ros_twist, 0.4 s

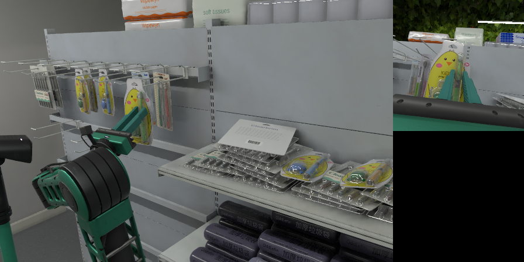R 557 215 198, 90 14 40, 16 -99 -2, 21. Camera -167 -676 464, 71 64 -29, 66 -75 -6

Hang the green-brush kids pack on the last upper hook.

twist: {linear: {x: 0.013, y: 0.038, z: 0.001}, angular: {x: 0.00, y: 0.00, z: 0.00}}
gripper: {position: 0.000}
